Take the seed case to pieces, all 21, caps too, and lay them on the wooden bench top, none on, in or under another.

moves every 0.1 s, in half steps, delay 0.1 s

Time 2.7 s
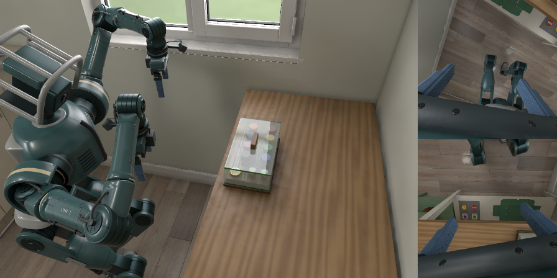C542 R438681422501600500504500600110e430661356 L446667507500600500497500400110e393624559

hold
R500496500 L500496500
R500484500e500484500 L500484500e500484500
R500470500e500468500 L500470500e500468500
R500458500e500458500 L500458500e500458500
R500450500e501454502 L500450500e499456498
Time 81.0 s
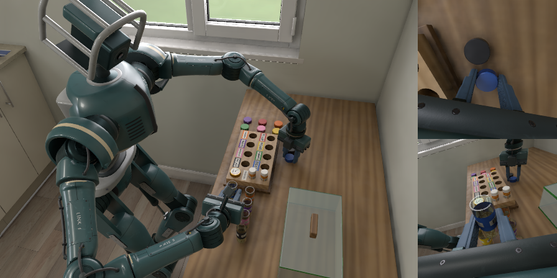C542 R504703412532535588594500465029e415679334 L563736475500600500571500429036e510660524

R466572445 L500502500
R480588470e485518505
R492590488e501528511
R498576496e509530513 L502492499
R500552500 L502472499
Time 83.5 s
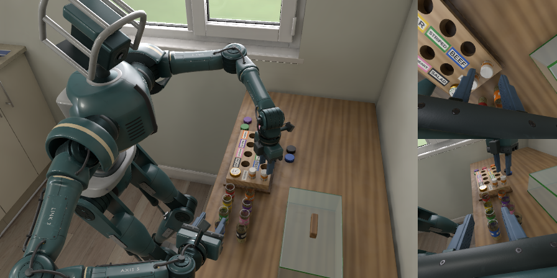C542 R489697384534535588593500464048e397666329 L534713444500600500533500406042e511647514

R502500499 L501544502
L501538502500500500460
L501524502500500500460
L501510502500500500461
hold
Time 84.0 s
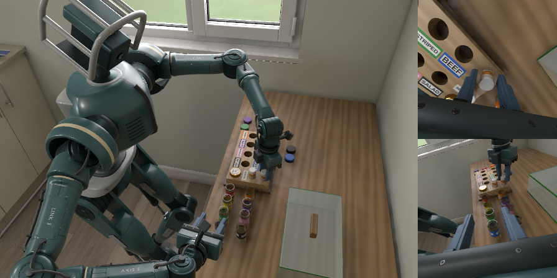C542 R489697384534534588593500464048e397666329 L534723444500600500533500405030e511652514

hold
hold
L500498500
L500484500
L500466500
L500456500
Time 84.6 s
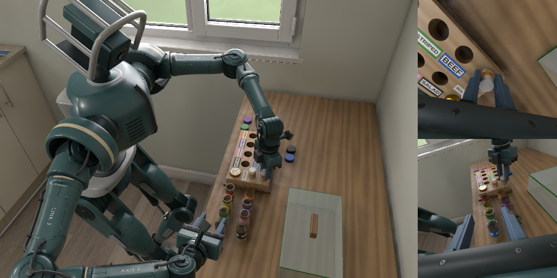C542 R489697384534534588593500464048e397666329 L535721444500600500533500405024e511652514

L500458500
L500474500
hold
hold
hold
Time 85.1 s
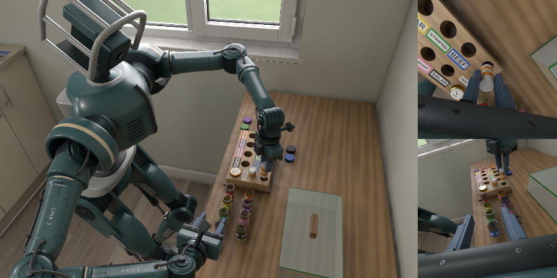C542 R489697384534534588593500464048e397666329 L534713444500600500533500405024e511648515

L513500507500496500500
L525500519500488500500
L541500533500480500500
L554498540500474500500
L560498544500470500500
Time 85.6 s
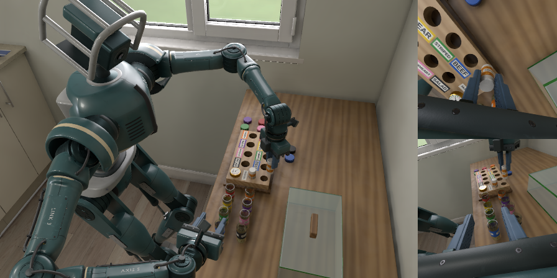C542 R489697384534534588593500464048e397666329 L541713449500600500543500410024e511648517

L561498546501468497500
L552498541501468497500
L544502534502470499500
L539518530500478500500
L535534525500488500500
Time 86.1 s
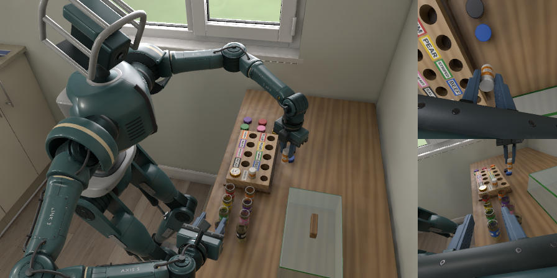C542 R489697384534534588593500464048e397666329 L556713460500600500567500426024e511649520

L522550518
L510554506
L504546503499500498500
L500528500
L500512500
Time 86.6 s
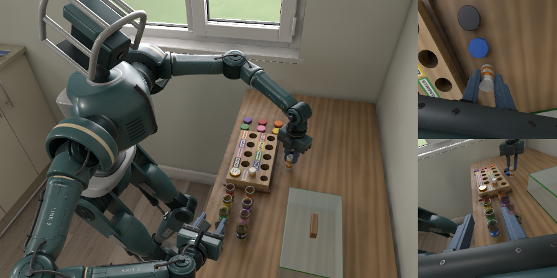C542 R489697384534534588593500464048e397666329 L560726464500600500570500428024e511656518

L500504500500500500518
hold
L500502500
L499498498
hold
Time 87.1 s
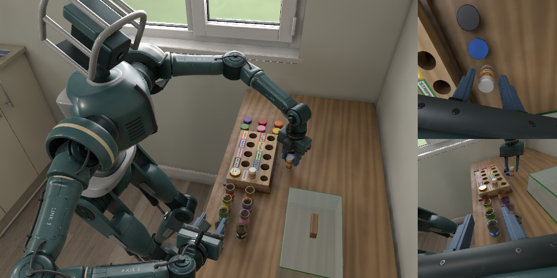C542 R489697384534534588593500464048e397666329 L560727464500600500570500428042e511657518

hold
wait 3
L500480500
L498458501
Re500498500 L489440496e500462509
L476436487
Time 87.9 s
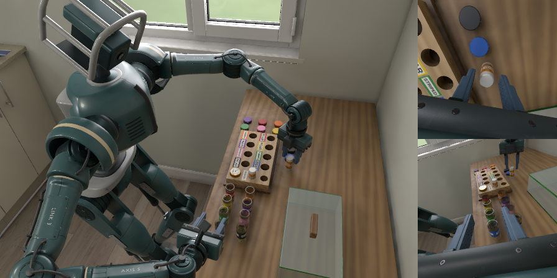C542 R489697384534534588593500464048e397666329 L560723464500600500570500428042e511654519

L450454476
L425480466
L416496461
L413504460500502500500
L412506459
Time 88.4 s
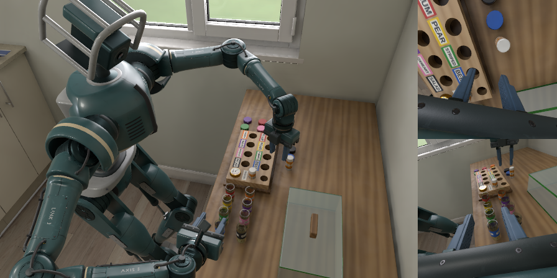C542 R489697384534534588593500464048e397666329 L545712456500600500570499428042e510647523

L418506460
L435504468
L454502480
L477502489
hold
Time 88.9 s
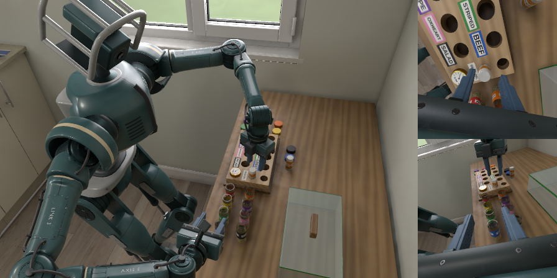C542 R489697384534534588593500464048e397666329 L526714447500600500569499428042e511646520

hold
L500500500
L500502500
L500516500502500499500
L498530501
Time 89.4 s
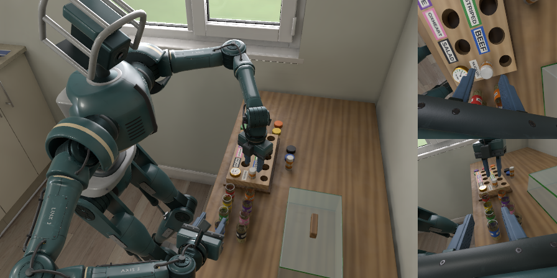C542 R489697384534534588593500464048e397666329 L524714446500600499569500428042e511647520

L498536501
L498534501500500500460
L500520500500500500460
L500508500500500500463
hold
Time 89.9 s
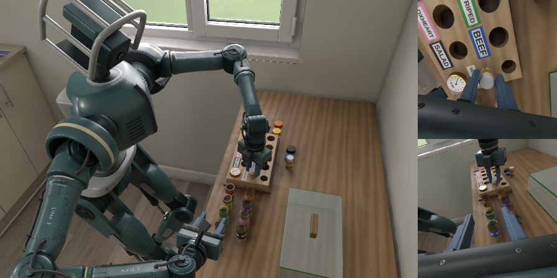C542 R489697384534534588593500464048e397666329 L524722447500600500569500428028e511650519

hold
hold
L498498501
L500484500
L500466500e499478503
L500456500e498472505
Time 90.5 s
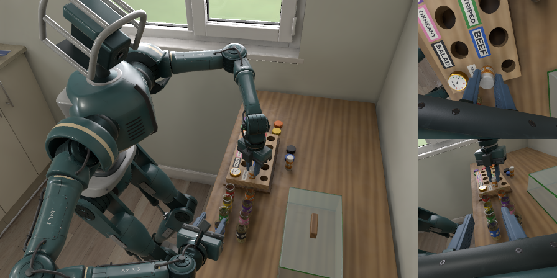C542 R489697384534534588593500464048e397666329 L524719447500600500569500428024e511650519

L502458499e498474501
L500476500e499490503
L500492500e500498500
hold
hold
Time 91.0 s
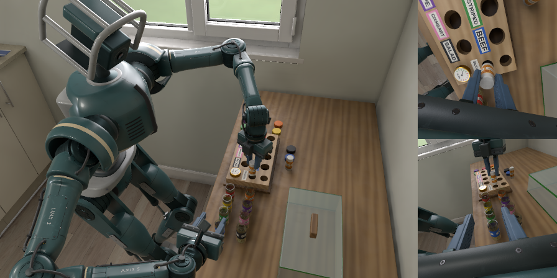C542 R489697384534534588593500464048e397666329 L524713447500600500569500428024e511645520

L517500503
L538500505500498500500
L563498509
L580498512
L590498515500498500500
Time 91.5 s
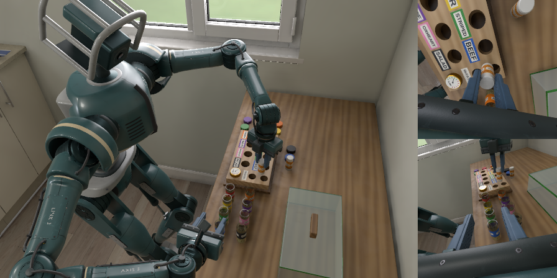C542 R489697384534534588593500464048e397666329 L534712448500600500570500428024e511646519

L592500515
L582514513
L567534509498500501500
L543550505
L519558502499500498500
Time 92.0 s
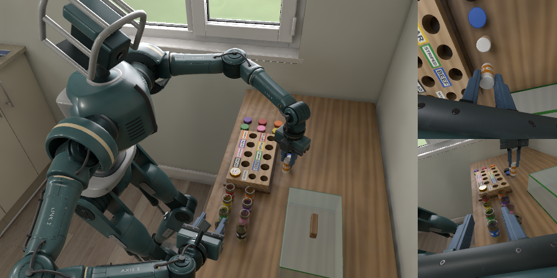C542 R489697384534535588593500464048e397666329 L556717452499600500571501429024e511651512

L504546500
L501528502
L500514500
L499504498500500500530
hold
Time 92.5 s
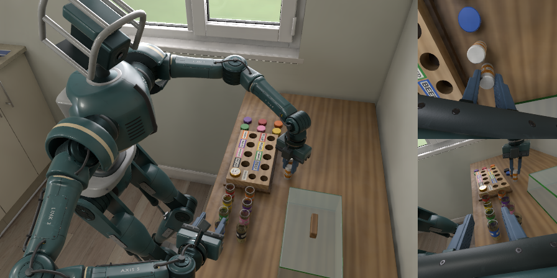C542 R489697384534534588593500464048e397666329 L557725452500600500571500429024e511656510

L500502500
hold
hold
hold
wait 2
L500482500
